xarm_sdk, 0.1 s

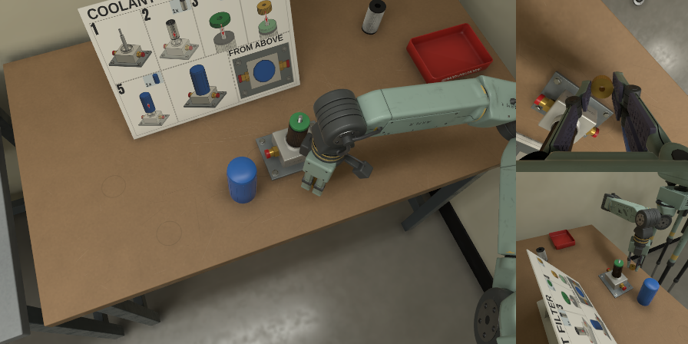R 568 248 68, 0 0 -100, -78 62 0, 30. Base. Camera 260 433 883, 38 -7 -92, -16 -99 1
arm.set_servo_cartesian([567.9, 248.3, 68.2, -179.8, 0.0, -128.5])
arm.set_gripper_position(213)
base.move(0.0, 0.0, 0.0)

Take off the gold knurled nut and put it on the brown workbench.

arm.set_servo_cartesian([562.6, 247.2, 34.2, -179.8, 0.0, -128.7])
arm.set_gripper_position(9)
base.move(0.1, 0.0, 0.0)
